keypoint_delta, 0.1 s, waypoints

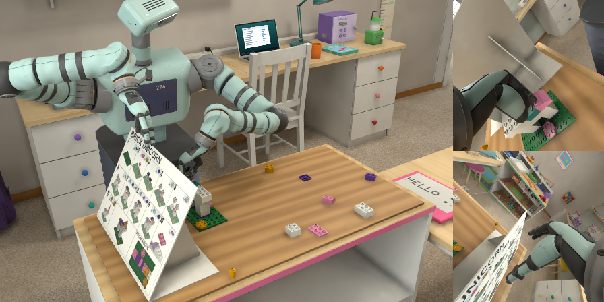R -225 466 1030, 2 100 -2, 47 -3 -88, 81, tips 13 -10 103, 18 89 104, 3 89 105. L -138 688 1196, 0 100 -1, 86 0 51, 0, tips 17 -37 67, 15 -38 104, 5 -37 63. Base. Camera 797, -2 45 89, 100 4 0

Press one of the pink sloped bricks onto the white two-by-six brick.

R502501499499499500499499500t500500500 L501498501499500502499500502t500500500i500498501m500500500 B500500500
